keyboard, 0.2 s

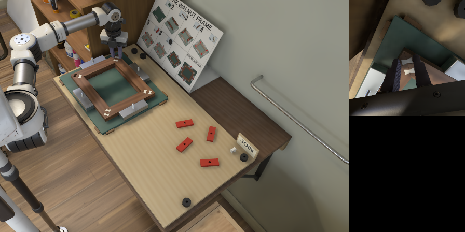R -222 965 1118, 0 100 0, 99 0 -14, 23. Base. Camera 1028, 4 78 62, 100 -5 0

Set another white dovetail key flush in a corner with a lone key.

> z11
